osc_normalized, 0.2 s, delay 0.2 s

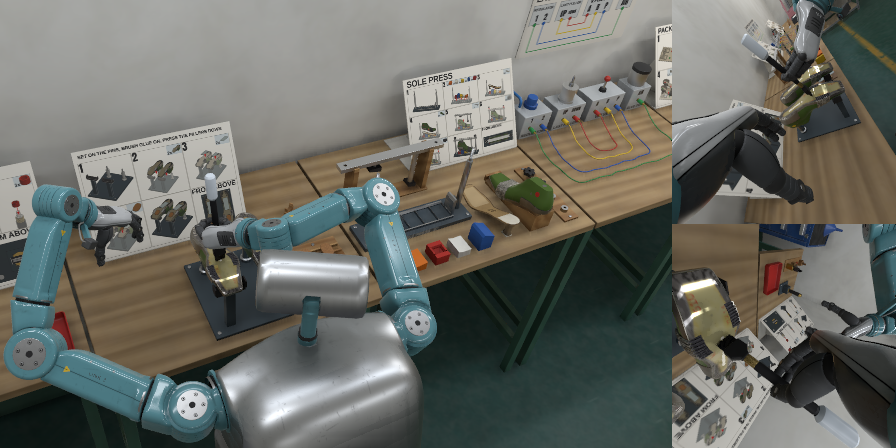R 507 45 293, 89 -19 -41, 14 98 -14, 9, tips 12 33 124, 21 58 125, 4 56 125. L 514 259 292, 0 0 -100, -42 91 0, 85, tips 15 3 125, 21 -97 125, 4 -97 125. Base. Camera -572 400 1433, 60 -38 -70, -45 -89 9

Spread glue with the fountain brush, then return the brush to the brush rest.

[-0.034, 0.000, -0.006, 0.000, 0.000, 0.000, 1.00, 0.006, 0.004, 0.005, 0.000, 0.000, 0.000, 0.002, 0.006, 0.004, 0.000, 0.000, 0.000, 0.000, 0.000, 0.000, -0.78, 0.000, 0.000, 0.000, 0.000, 0.000, 0.000, 0.000, 0.000, 0.000, 0.000, 0.000, 0.000]
